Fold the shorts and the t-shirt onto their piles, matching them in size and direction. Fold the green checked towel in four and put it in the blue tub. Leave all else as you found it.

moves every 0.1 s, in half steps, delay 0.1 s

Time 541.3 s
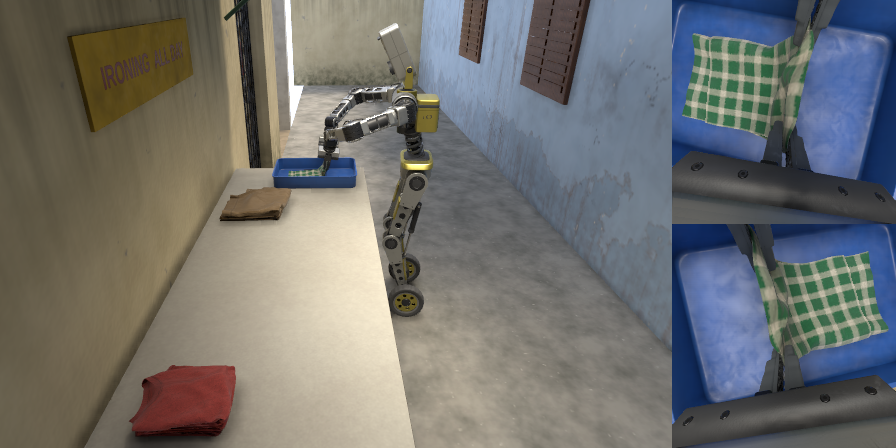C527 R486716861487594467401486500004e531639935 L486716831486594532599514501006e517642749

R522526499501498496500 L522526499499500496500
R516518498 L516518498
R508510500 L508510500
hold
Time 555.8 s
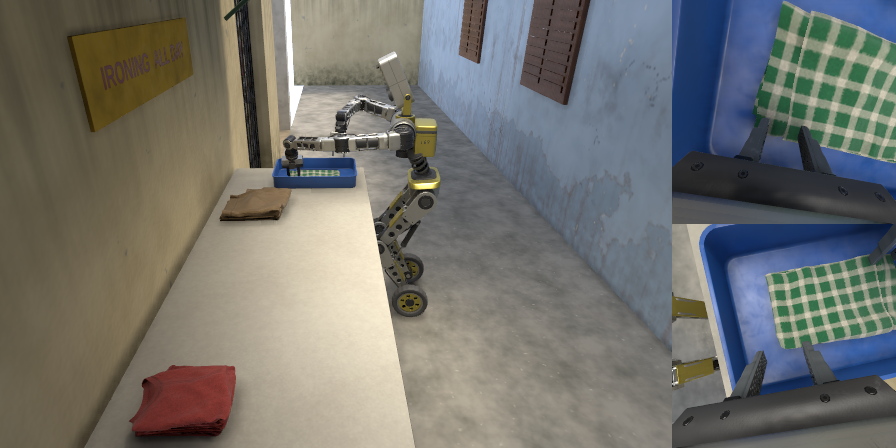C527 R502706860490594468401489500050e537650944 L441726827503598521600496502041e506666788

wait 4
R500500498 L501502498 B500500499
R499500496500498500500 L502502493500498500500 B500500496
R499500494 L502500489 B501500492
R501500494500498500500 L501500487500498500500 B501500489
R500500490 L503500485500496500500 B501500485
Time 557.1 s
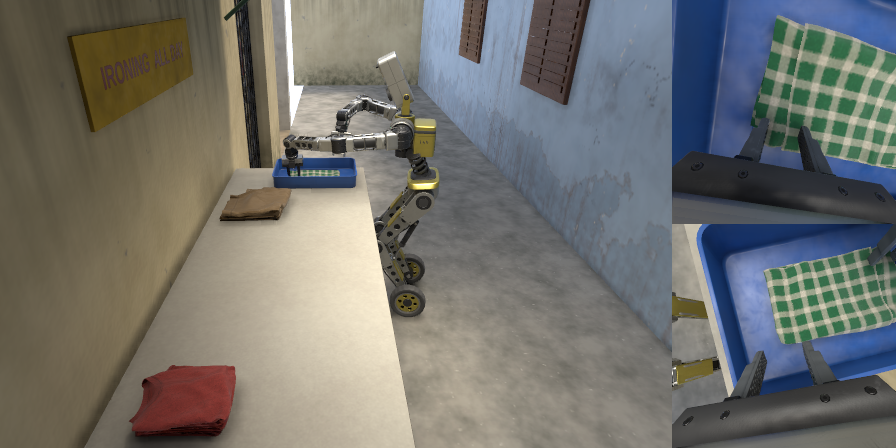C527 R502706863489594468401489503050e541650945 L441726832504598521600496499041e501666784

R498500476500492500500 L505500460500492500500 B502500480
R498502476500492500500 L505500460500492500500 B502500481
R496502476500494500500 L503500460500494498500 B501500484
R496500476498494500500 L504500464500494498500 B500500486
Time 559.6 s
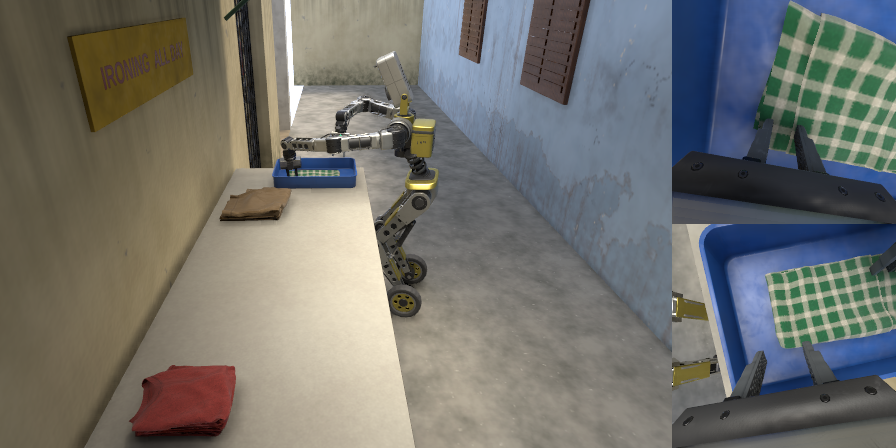C527 R502706861490594467401489500050e542651942 L439730831506599514600493502030e496666786

hold
L498506500500500500495
L496506499500500500490
L496504499
L496504499500500498496
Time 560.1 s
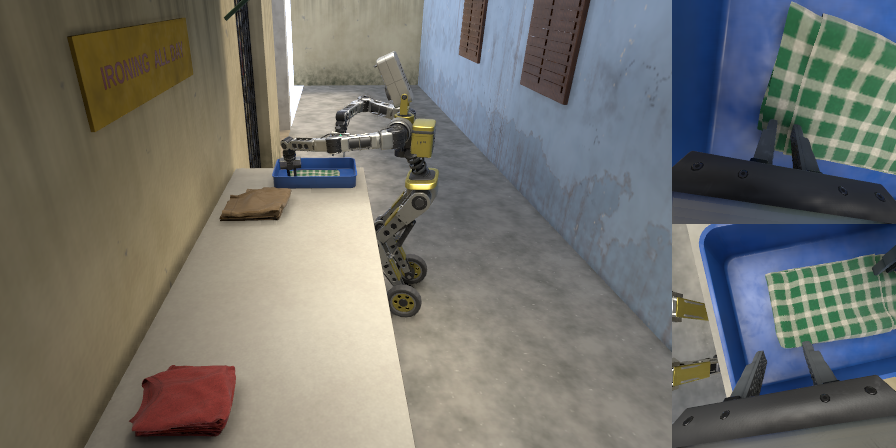C527 R502706861490594467401489500050e542651942 L439730832506599514600494502020e496666786

L496504499
L496504499500500500496
L496504499
L496504499
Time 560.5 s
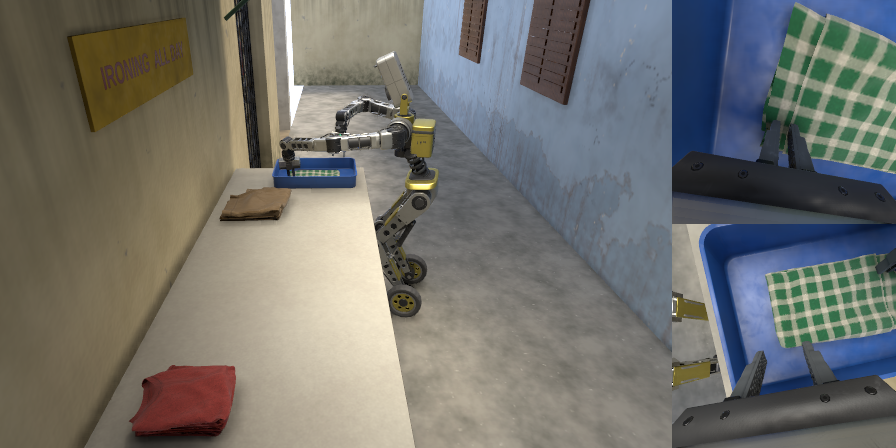C527 R502706861490594467401489500050e542651942 L438730831506599514600493502012e496667788

hold
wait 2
L500500500
L500496500
L498490499
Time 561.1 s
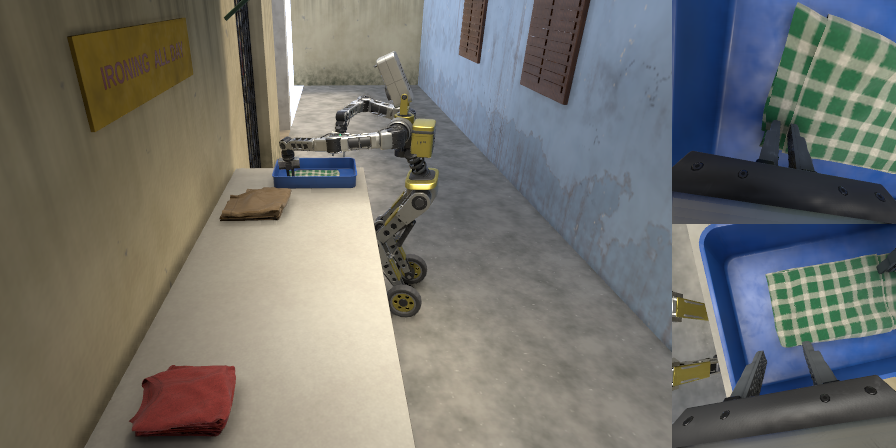C527 R502706861490594467401489500050e542651942 L437730831506599514600493502012e496666789

L498486499500500500511
L498484500
L498484500500500500505
L498486500
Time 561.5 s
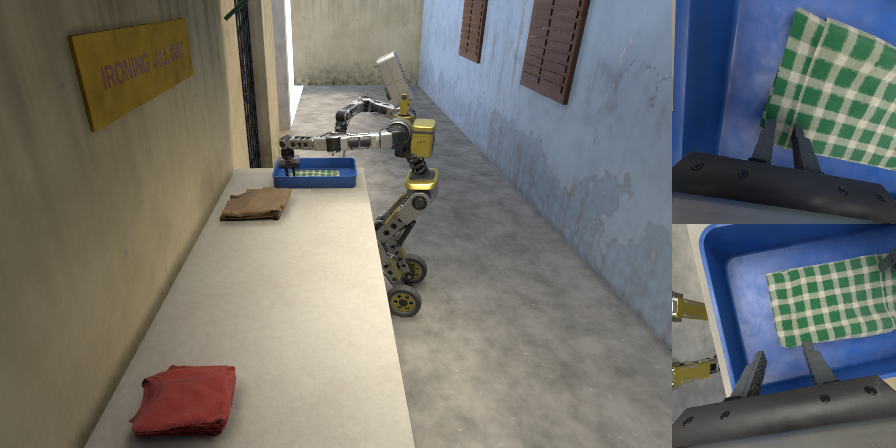C527 R502706861490594467401489500050e542651942 L437727831506599514600493502028e496665789

L498490500
hold
hold
hold
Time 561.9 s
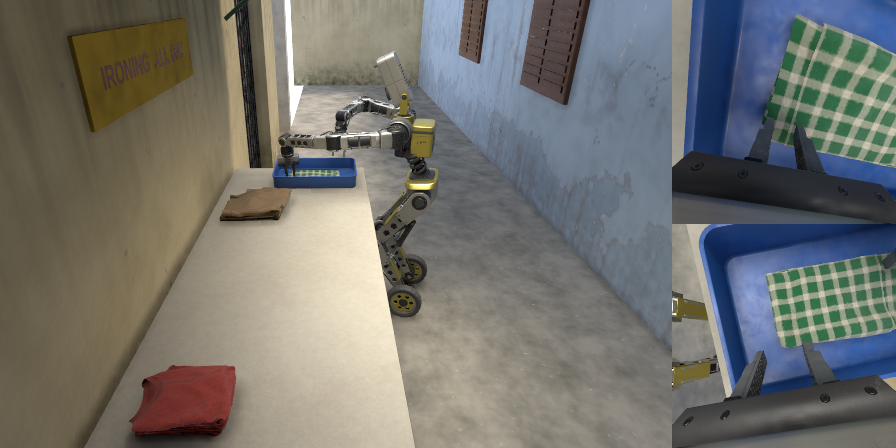C527 R502706861490594467401489500050e542651942 L436725831506599514600493502028e496664789

L500504500
L500508500
L500512500
L500514500
L500516500
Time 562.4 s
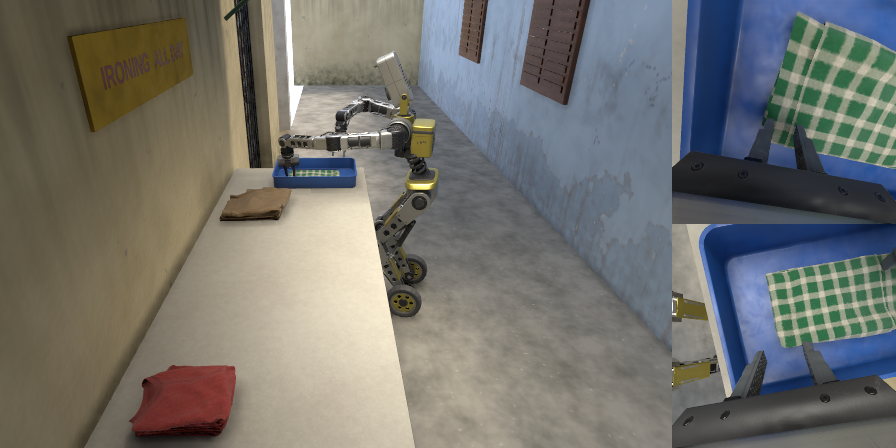C527 R502706861490594467401489500050e542651942 L436727831506599514600493502028e496665790

L500516500
L500512500
L500508500
L500506500
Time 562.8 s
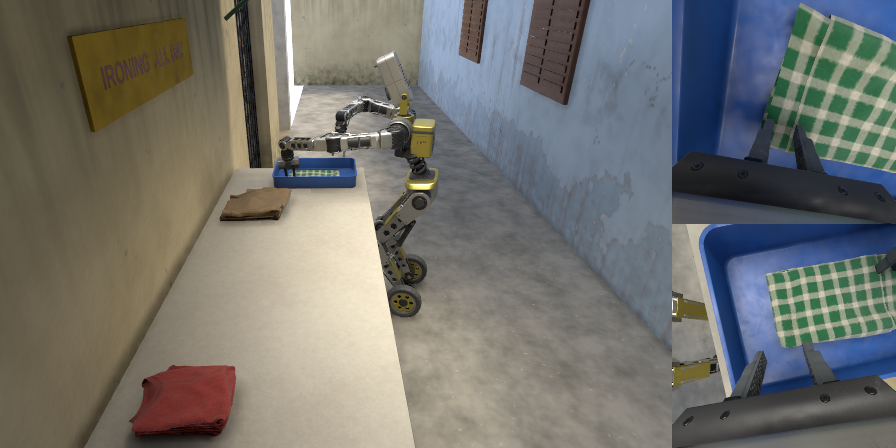C527 R502706861490594467401489500050e542651942 L436730831507599514600493502028e496667790

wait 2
L500504500
L498504500500500498490
L496504499500500498490
L496504499
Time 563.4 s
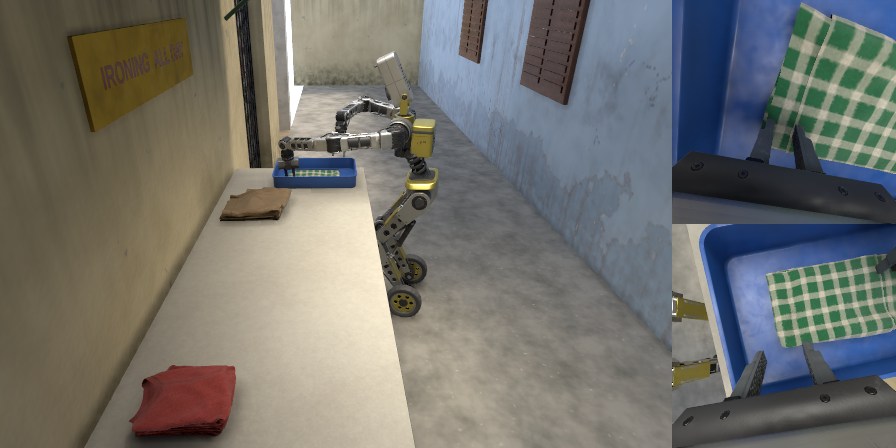C527 R502706861490594467401489500050e542651942 L436730831507599514600493502018e496667792

L496504499
L496504501502500500493
L496504499
L496504499500500500500
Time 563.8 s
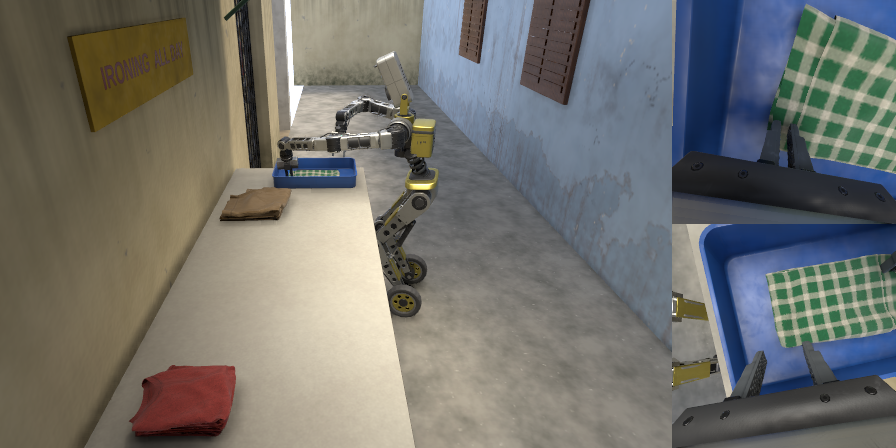C527 R502706861490594467401489500050e542651942 L435730831507599514600493502011e496667793

hold
hold
hold
L500498500
L500492500
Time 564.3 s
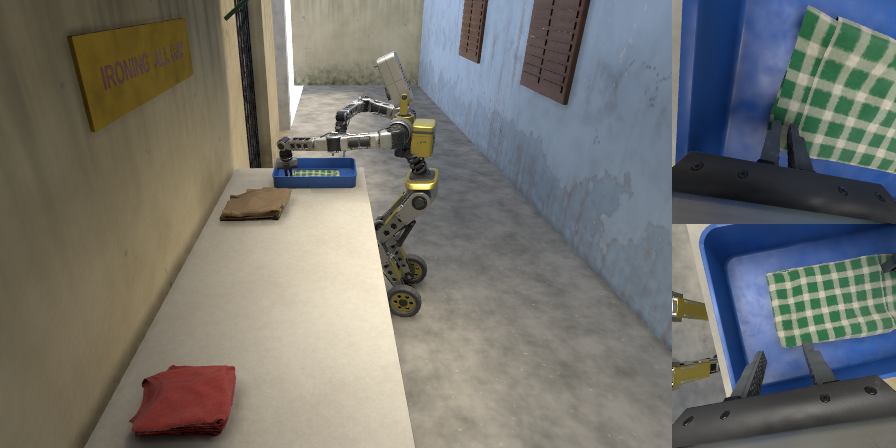C527 R502706861490594467401489500050e542651942 L435730831506599514600493502011e496667794

L500484500
L500476500500500500511
L504472499
L506470499
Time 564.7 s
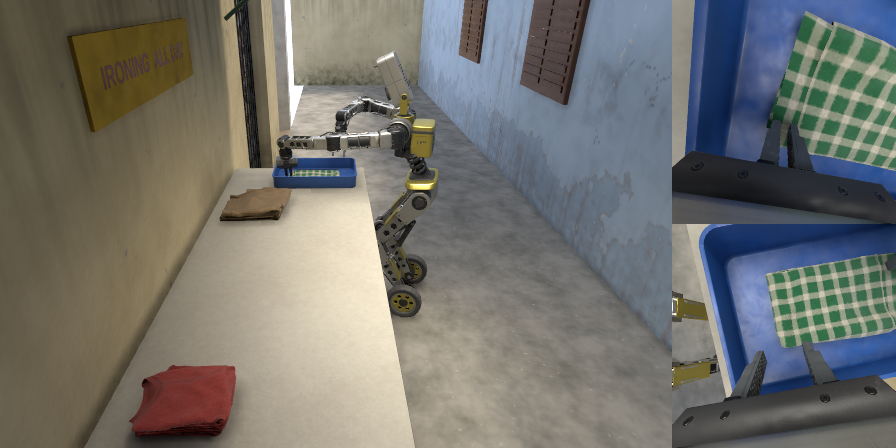C527 R502706861490594467401489500050e542651942 L435726831507599514600493502022e496665792

L508472500
L511476502500500500508
L508482500
L506488499
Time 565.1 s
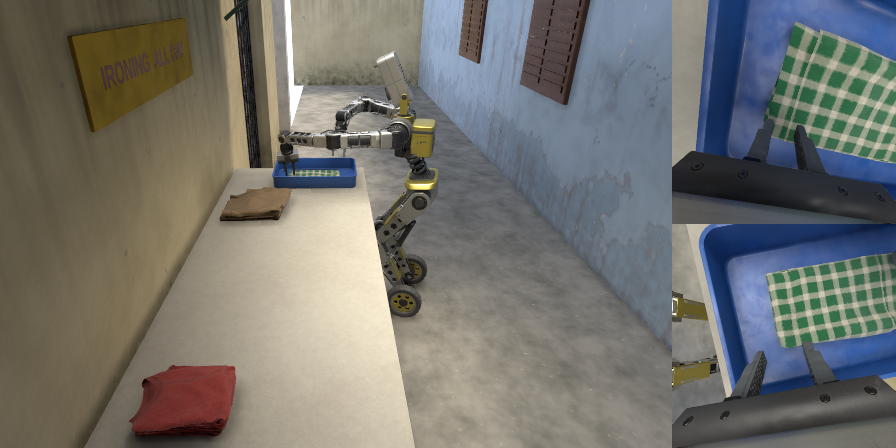C527 R502706861490594467401489500050e542651942 L437721831506599514600493502030e496662788

hold
hold
L500500502
hold
